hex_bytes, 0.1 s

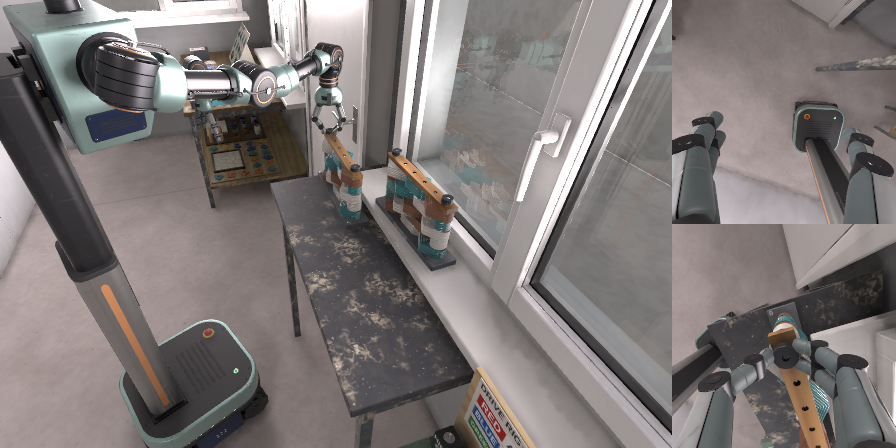R -24 580 1237, 0 100 0, 100 0 6, 19, tips 0 -18 146, 12 17 146, -12 18 147. L -479 659 1379, 0 100 0, 65 0 -76, 126, tips 0 75 145, 12 -74 147, -12 -74 147. Base. Camera 782, 0 62 78, 100 0 0

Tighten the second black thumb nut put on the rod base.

8037F58007FE80CA76F738008008008007F3800800800800800800800800800800000800800800800800800800800800800800800
